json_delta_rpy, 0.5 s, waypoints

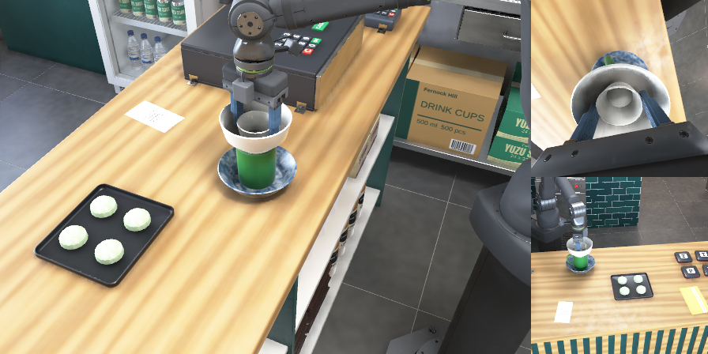R 538 -256 138, 0 0 -100, -57 82 0, 71. Camera 791 495 729, -25 -69 -67, -94 35 -1

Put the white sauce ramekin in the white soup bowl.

{"arm": {"position": {"x": -0.3, "y": 0.0, "z": -3.1}, "grip": 0.62}}
